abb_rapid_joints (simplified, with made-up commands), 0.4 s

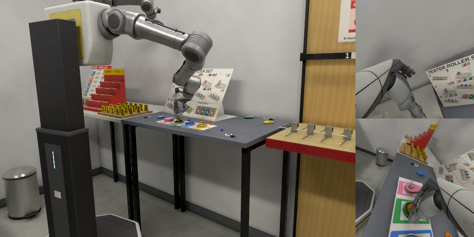R joints 2 74 -44 123 68 -32 -17, 394 -334 888, -9 6 -99, 57 82 0, 0, tips 18 41 123, 19 61 124, 7 48 73, -11 45 65. L joints 114 37 -89 78 -95 72 -112, 675 -41 1347, 0 0 -100, -100 0 0, 104, tips 9 10 133, 25 -112 135, 7 -113 135, -11 -113 131. Torso joints 892. Base. Camera -953 -1142 1196, 84 51 -19, 51 -86 -3
T_ROB_R: MoveAbsJ [2.2,74.0,-43.7,122.8,68.3,-32.2,-16.6], v10, fine, tool0;
T_ROB_R: g_MoveTo 0.0;
T_ROB_R: Set_thumb [18.0,40.8,122.6];
T_ROB_R: Set_index [19.2,61.4,123.8];
T_ROB_R: Set_middle [7.4,47.6,72.8];
T_ROB_R: Set_ring [-10.9,45.0,64.9];
T_ROB_L: MoveAbsJ [114.3,36.9,-89.2,77.8,-94.8,71.8,-112.3], v10, fine, tool0;
T_ROB_L: g_MoveTo 103.7;
T_ROB_L: Set_thumb [8.8,9.9,133.1];
T_ROB_L: Set_index [24.9,-112.5,134.8];
T_ROB_L: Set_middle [6.5,-112.5,135.3];
T_ROB_L: Set_ring [-11.4,-113.3,131.3];
Set_torso [892.2];
Set_base [0.0,0.0,0.0];

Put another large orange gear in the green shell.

T_ROB_R: MoveAbsJ [2.4,73.3,-44.1,122.0,68.4,-32.1,-17.2], v20, fine, tool0;
T_ROB_R: Set_thumb [17.0,44.8,121.6];
T_ROB_R: Set_index [19.8,57.7,122.0];
T_ROB_R: Set_middle [7.4,47.4,72.3];
T_ROB_R: Set_ring [-10.8,45.0,64.9];
Set_base [0.2,0.0,0.0];
